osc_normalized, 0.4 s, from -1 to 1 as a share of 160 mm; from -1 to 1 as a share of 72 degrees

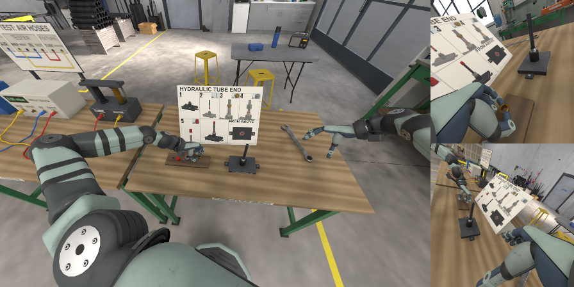R 593 -162 201, -34 24 -91, 57 82 0, 81, tips 13 -10 103, 18 89 104, 3 89 105, -11 90 102. L 457 276 35, -11 -42 -90, -97 25 0, 7, tips 14 -25 90, 15 -52 92, 5 -37 57, -8 -34 51. Base. Head 25 49. Camera 125 35 613, 59 28 -76, 43 -90 0

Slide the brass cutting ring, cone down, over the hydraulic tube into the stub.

[0.000, 0.000, 0.000, 0.000, 0.000, 0.000, -1.00, 0.000, 0.000, 0.000, 0.000, 0.000, 0.000, 0.000, 0.000, 0.000, 0.000, 0.000, 0.000, 0.164, -0.318, 0.333, -0.110, 0.010, 0.078, 1.00, 0.000, 0.000, 0.000, 0.000, 0.000, 0.000, 0.000, -0.007, -0.019, 0.000, -0.006, -0.017, 0.000, 0.000, 0.000, 0.000, 0.000]
